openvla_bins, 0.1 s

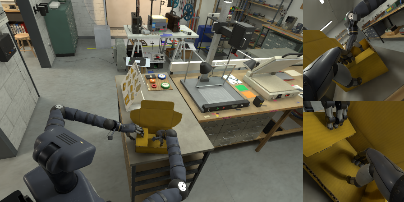R 56 293 1204, -7 77 63, -31 -62 72, 43, tips 15 18 124, 21 76 125, 4 77 125, -13 77 122, -27 79 109. L -95 252 1165, 50 67 55, -87 39 32, 58, tips 15 -10 124, 21 -83 125, 4 -83 125, -13 -84 122, -27 -86 110. Base. Camera 1860, 8 -77 -63

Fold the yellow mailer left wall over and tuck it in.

128 128 128 128 128 128 114 128 127 128 128 128 128 128 128 128 128 128 128 128 128 128 128 128 128 128 128 128 149 128 128 128 128 128 128 128 128 128 128 128 128 128 128 128 128 128 128
